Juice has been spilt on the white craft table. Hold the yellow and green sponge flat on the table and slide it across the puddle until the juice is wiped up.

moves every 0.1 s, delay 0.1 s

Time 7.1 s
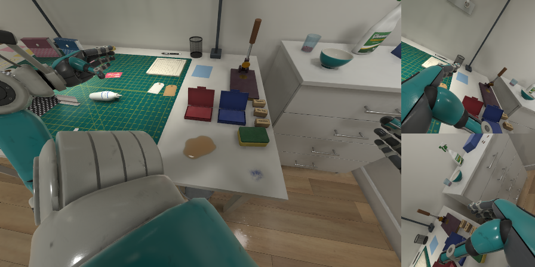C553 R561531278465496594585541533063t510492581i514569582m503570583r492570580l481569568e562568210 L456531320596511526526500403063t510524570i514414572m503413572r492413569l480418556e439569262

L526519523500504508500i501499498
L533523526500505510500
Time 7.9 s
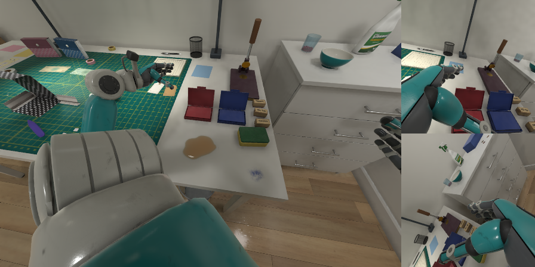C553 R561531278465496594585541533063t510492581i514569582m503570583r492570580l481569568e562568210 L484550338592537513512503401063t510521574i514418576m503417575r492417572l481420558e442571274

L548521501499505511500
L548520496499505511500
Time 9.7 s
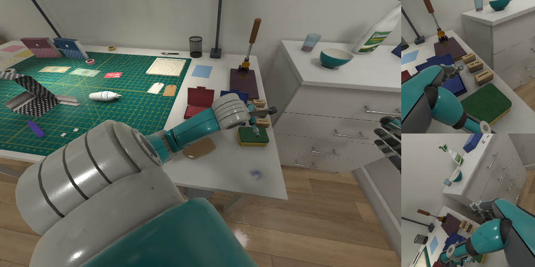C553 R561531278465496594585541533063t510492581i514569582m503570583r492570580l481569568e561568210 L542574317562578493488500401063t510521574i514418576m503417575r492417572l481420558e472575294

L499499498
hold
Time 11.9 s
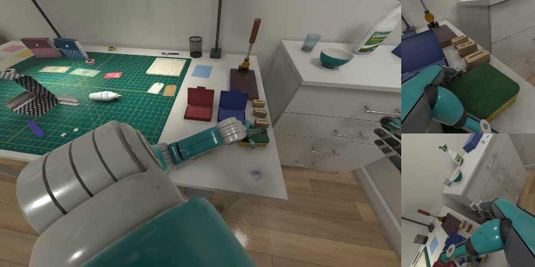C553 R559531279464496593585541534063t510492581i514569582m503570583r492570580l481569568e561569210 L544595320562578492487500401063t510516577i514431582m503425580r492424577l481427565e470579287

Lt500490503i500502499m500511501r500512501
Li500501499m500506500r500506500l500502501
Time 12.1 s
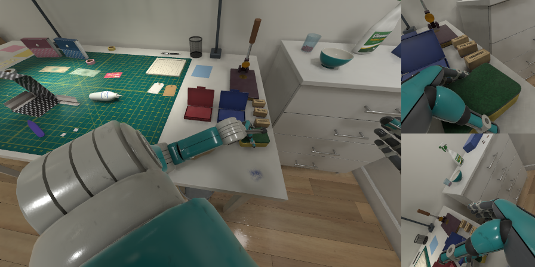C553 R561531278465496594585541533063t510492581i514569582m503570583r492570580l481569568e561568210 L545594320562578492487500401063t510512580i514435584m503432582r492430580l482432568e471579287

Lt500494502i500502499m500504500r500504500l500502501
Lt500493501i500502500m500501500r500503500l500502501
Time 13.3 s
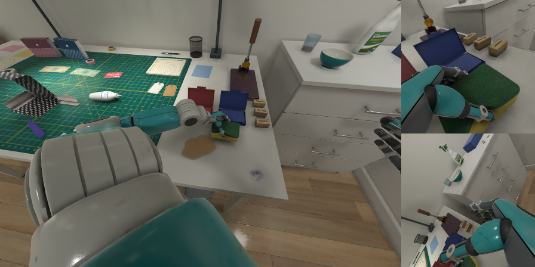C553 R561531278465496594585541533063t510492581i514569582m503570583r492570580l481569568e562568209 L520590325557578473458500409049t511500583i514441583m502441583r491442580l481443572e444558294

L490501501i500504500e496484506
Lm500503500
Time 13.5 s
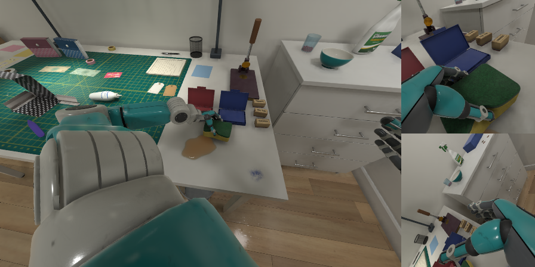C553 R561531278465496594585541533063t510492581i514569582m503570583r492570580l481569568e562568209 L514591326556577470453500412049t511500583i514441583m502441583r491442580l481443572e441552296

Lr500503500
Lt499492501l501501501
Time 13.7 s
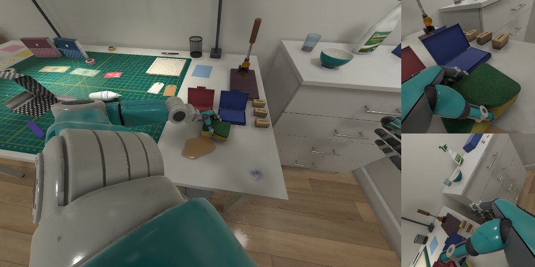C553 R561531278465496594585541533063t510492581i514569582m503570583r492570580l481569568e562568209 L514591327556577470452500412048t511500583i514441583m502442583r491442580l481443572e440550296

Li500504500
L499500498
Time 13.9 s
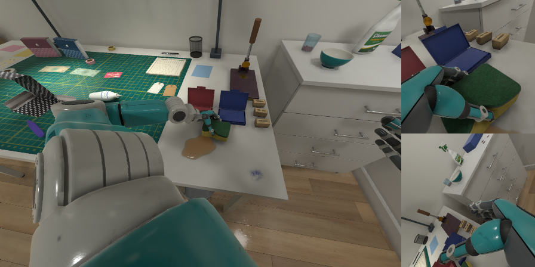C553 R561531278465496594585541533063t510492581i514569582m503570583r492570580l481569568e562568209 L514591327556577470452500412048t511500583i514442583m502442583r491443580l481443572e440550296

L497503496l500502500
L493507494
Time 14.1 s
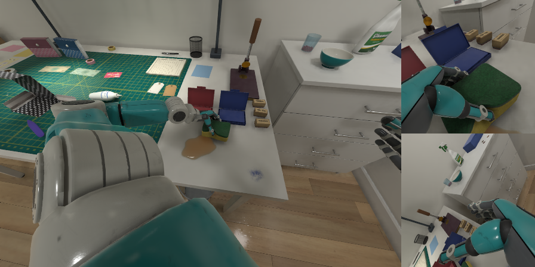C553 R561531278465496594585541533063t510492581i514569582m503570583r492570580l481569568e562568209 L514591326556577470452500412047t511500583i514442583m502442583r491443580l482443572e440550296

L483507490
L474505486
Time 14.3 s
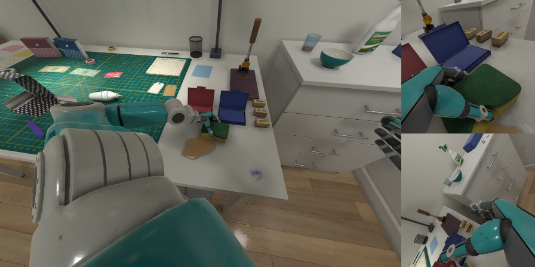C553 R561531278465496594585541533063t510492581i514569582m503570583r492570580l481569568e562568209 L513593326556577470452500412047t511500583i514442583m502443583r491443580l481444572e439551295

L469502484e481496476
L467501484e482501469
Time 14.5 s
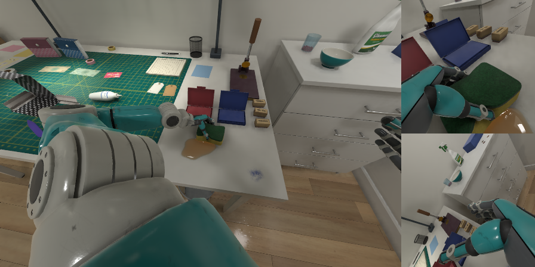C553 R561531278465496594585541533063t510492581i514569582m503570583r492570580l481569568e562568209 L507594323556577470452500412047t512499584i514442583m502442583r491443580l482444572e436550291

L466501484501500501500e484505464
L466500484e488508461
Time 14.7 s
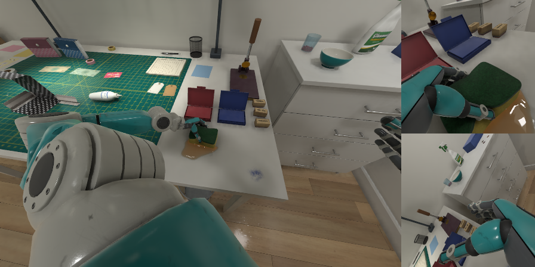C553 R561530278465496594585541533063t510492581i514569582m503570583r492570580l481569568e562568210 L501594320556577470452500412047t512499584i514441583m502442583r491443580l482443572e432550285

L466500484500500500500e492511458
L469501483e497512460
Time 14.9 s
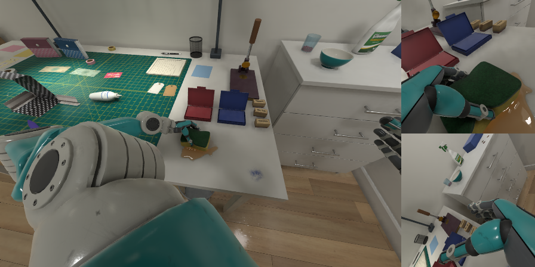C553 R561531278465496594585541533063t510492581i514569582m503570583r492570580l481569568e562568210 L494594317555578471452501412047t512499584i514441583m502442583r491443580l482443572e429551276

L481501478e500511464
L496500475e503510471
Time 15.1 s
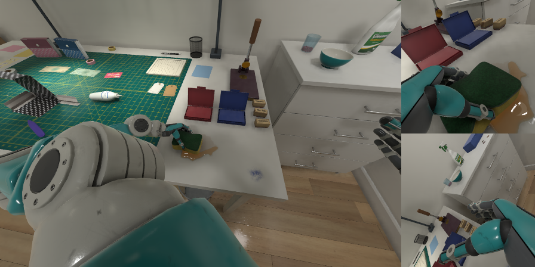C553 R561531278465496594585541533063t510492581i514569582m503570583r492570580l481569568e562568210 L487594314555578470452501412047t512499584i514441583m502442583r491443580l482443572e428554267

L512500478e508514481
L525500485e513522491
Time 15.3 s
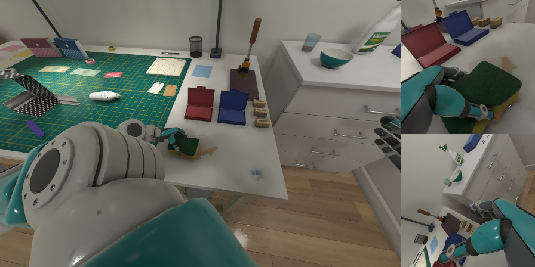C553 R561531278465496594585541533063t510492581i514569582m503570583r492570580l481569568e562568210 L486594309555578471452501412047t512499584i514441583m502442583r491443580l482443572e429555261

L532500496e515524507
L534500507
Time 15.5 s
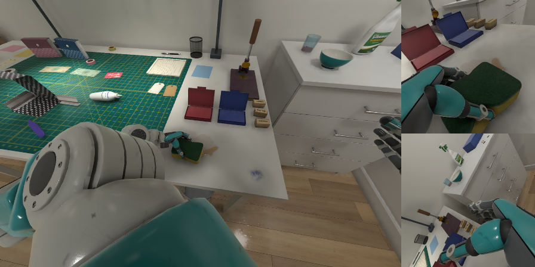C553 R561531278465496594585541533063t510492581i514569582m503570583r492570580l481569568e562568210 L491594306555578470452500412047t512499584i514442583m502442583r491443580l482444572e431560258

L535500513
L534500514
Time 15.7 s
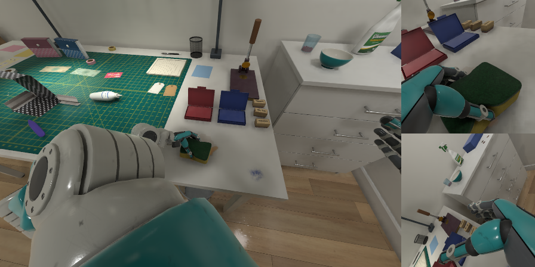C553 R561531278465496594585541533063t510492581i514569582m503570583r492570580l481569568e562568210 L498594307555578470452500412048t512500583i514442583m502443583r491444580l482444572e434564262

L533499514
L533498513
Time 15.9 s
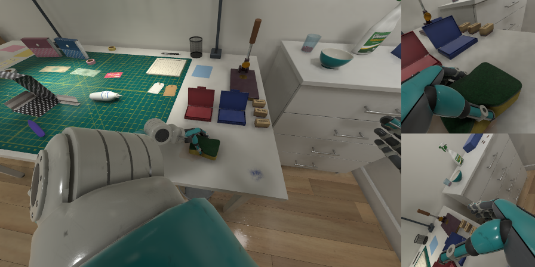C553 R561531278465496594585541533063t510492581i514569582m503570583r492570580l481569568e562568210 L505594311555578470452500412048t512500583i514442583m502443583r491444580l482444572e438568268

L535491512r500502500
L537484510
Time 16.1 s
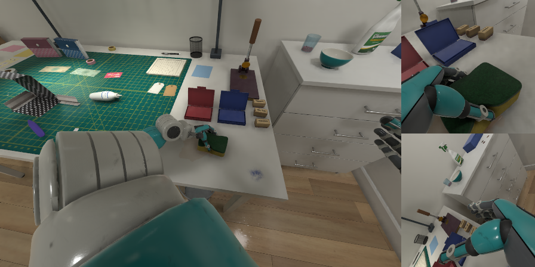C553 R561531278465496594585541533063t510492581i514569582m503570583r492570580l481569568e562568210 L512594314555578470452500412048t512500583i514442583m502443583r491444580l482444572e443572274

L542484508500499499500
L546488506500498499500
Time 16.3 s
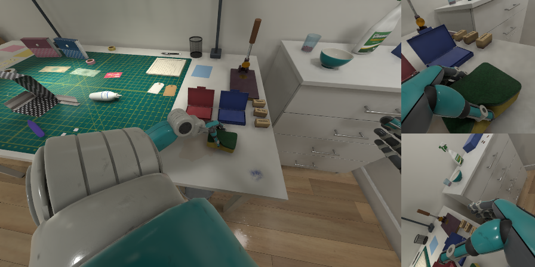C553 R561531278465496594585541533063t510492581i514569582m503570583r492570580l481569568e562568210 L520591316555578470452500412047t511500583i514442583m502443583r491444580l482444572e449574279

L544497505500498500500
L538505504500498500500
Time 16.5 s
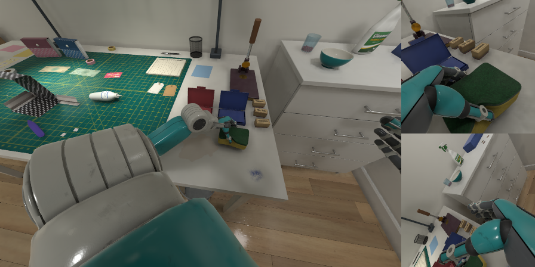C553 R561531278465496594585541533063t510492581i514569582m503570583r492570580l481569568e562568210 L530589318556578471454500411047t511500583i514442583m502443583r491444580l481444572e457576284

L524509502
L510510500
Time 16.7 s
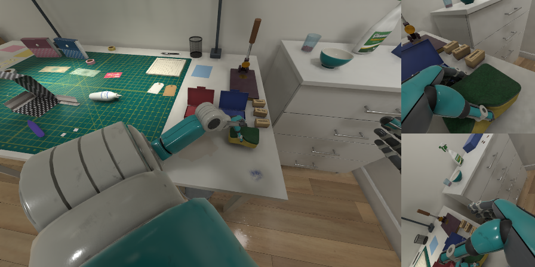C553 R561531278465496594585541533063t510492581i514569582m503570583r492570580l481569568e561568210 L538590319556578471455499411047t511500583i514442583m502443583r491444580l481444572e465578287

L502509499
L501506499
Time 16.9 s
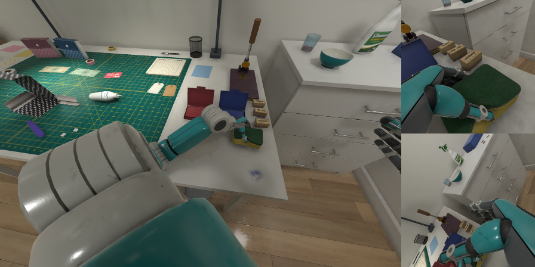C553 R559531279464496593585541534063t510492581i514569582m503570583r492570580l481569568e561569210 L539593320556578472456500410047t511500583i514442583m502443583r491444580l481444572e466579286

hold
hold
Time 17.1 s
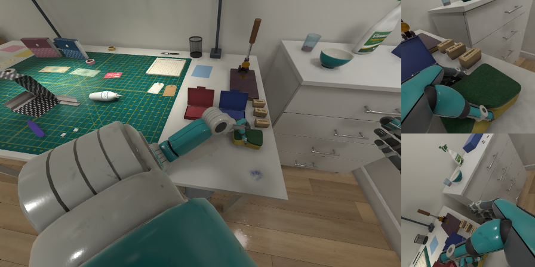C553 R561531278465496594585541533063t510492581i514569582m503570583r492570580l481569568e561568210 L541594319556578472455500411047t511500583i514442583m502443583r491444580l481444572e468579286

hold
Lt499495501i500501500m500499500r500499500l500498499
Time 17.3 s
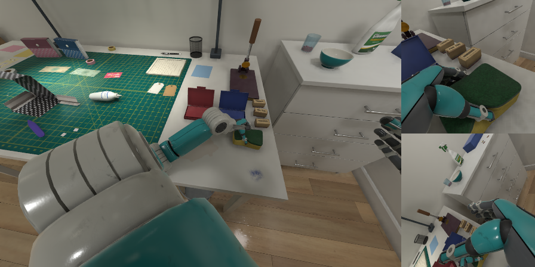C553 R561531278465496594585541533063t510492581i514569582m503570583r492570580l481569568e562568210 L541594320556578472455500411047t511500583i514442583m502443583r491444580l481444572e468579286

Lt499506498i500490498m500489498r500489499l500491497
Lt499516493i500479493m500479494r501478495l499482491
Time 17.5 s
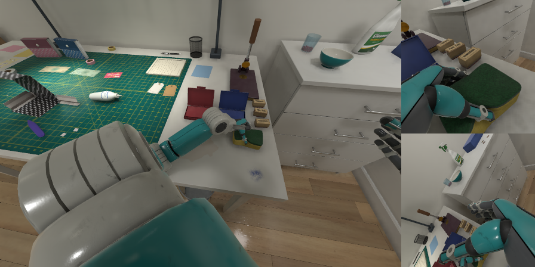C553 R561531278465496594585541533063t510492581i514569582m503570583r492570580l481569568e561568210 L541594320556578472455500411048t511500583i514442583m502442583r491444580l481444572e468579286

Lt499518491i500478491m500478492l499480488
L500500499t498517490i500484492m500485494r500483493l500486490
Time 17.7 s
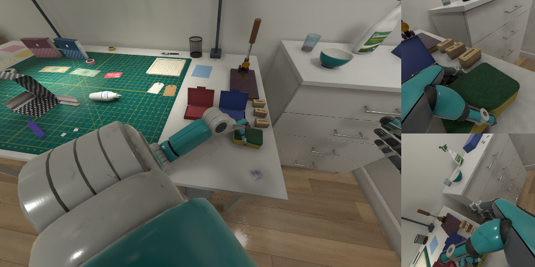C553 R561531278465496594585541533063t510492581i514569582m503570583r492570580l481569568e561568210 L541594320556578472455500411063t511506582i514433581m502433581r491434579l481436569e468579286

Lt499509494i500493496m500492497l500493494
Lt500503498m500497499r500495497l500497497
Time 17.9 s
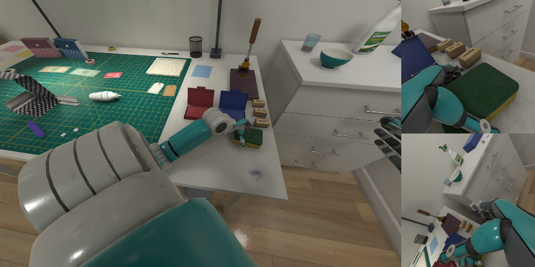C553 R561531278465496594585541533063t510492581i514569582m503570583r492570580l481569568e561568210 L541594320556578472455500411063t510518575i514419575m502420576r492422575l481424561e468579286

Lt500499500
Lt500499501
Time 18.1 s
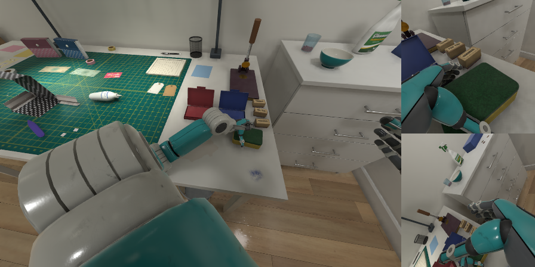C553 R561531278465496594585541533063t510492581i514569582m503570583r492570580l481569568e561568210 L541594319556578472455500411063t510522573i514417574m502417575r491417573l481421559e468579286

hold
hold
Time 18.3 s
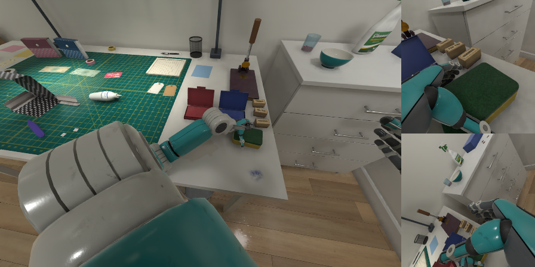C553 R561531278465496594585541533063t510492581i514569582m503570583r492570580l481569568e561568210 L541594319556578472455500411063t510521573i514417574m502417575r492417572l481421558e468579286

hold
L498496499
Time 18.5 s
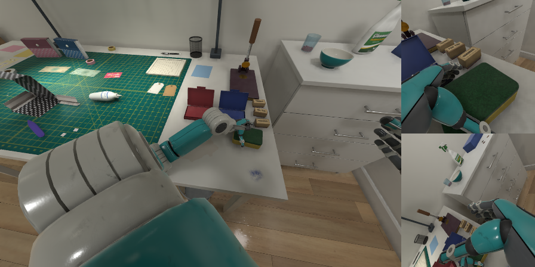C553 R561531278465496594585541533063t510492581i514569582m503570583r492570580l481569568e561568210 L541594319556578472455500411063t510521574i514417574m502417575r492417572l481421558e468579286

L496489500
L493480502
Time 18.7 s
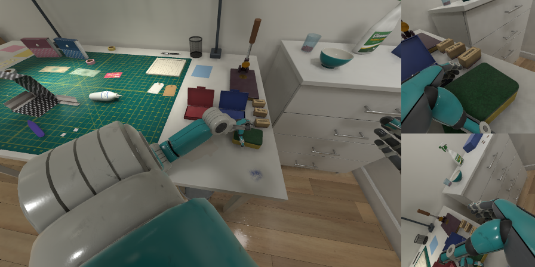C553 R561531278465496594585541533063t510492581i514569582m503570583r492570580l481569568e561568210 L541594319556578472455500411063t510521574i514417574m502417575r492417572l481421558e468579286

L489470504
L485462506
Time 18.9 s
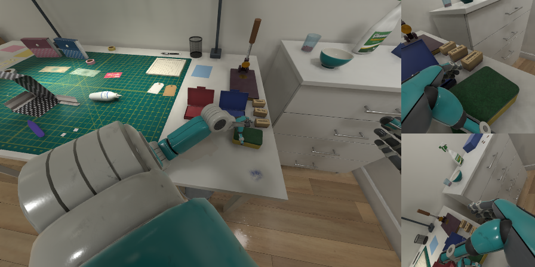C553 R561531278465496594585541533063t510492581i514569582m503570583r492570580l481569568e561568210 L540590320556578472455500411063t510521574i514417574m502417575r492417572l481421558e467578287

L481456508
L481457508
